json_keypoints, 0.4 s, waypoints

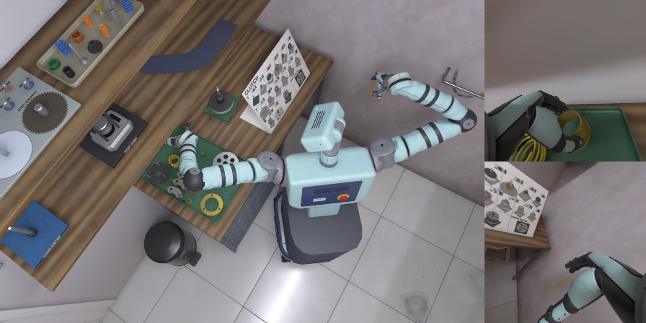R 395 -266 1096, 0 0 -100, 100 0 0, 81, tips 13 -10 103, 18 89 104, 3 89 105. L 373 667 864, 39 0 -92, 0 -100 0, 40, tips 13 -13 104, 20 -65 105, 5 -66 105. Base. Camera -341 274 2351, 35 5 -93, -9 -99 -8
{"right": {"points": [394.5, -265.7, 1215.8, 344.4, -265.7, 1095.7, 445.0, -265.7, 1095.9], "thumb": [12.6, -10.3, 103.3], "index": [17.8, 89.0, 104.3], "middle": [3.4, 89.5, 105.3]}, "left": {"points": [325.8, 667.4, 974.0, 372.4, 637.5, 863.5, 372.7, 697.3, 863.6], "thumb": [12.6, -13.2, 104.5], "index": [20.0, -65.2, 105.3], "middle": [5.1, -66.1, 105.0]}, "base": [0.0, 0.0, 0.000]}

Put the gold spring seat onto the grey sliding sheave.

{"right": {"points": [395.3, -265.8, 1215.5, 345.0, -265.8, 1095.6, 445.6, -265.8, 1095.5], "thumb": [12.6, -10.2, 103.3]}, "left": {"points": [421.2, 572.1, 1056.0, 457.5, 535.6, 945.3, 472.6, 577.9, 945.4], "thumb": [13.7, -26.4, 102.4], "index": [19.1, -57.2, 104.3], "middle": [5.1, -60.1, 103.8]}}
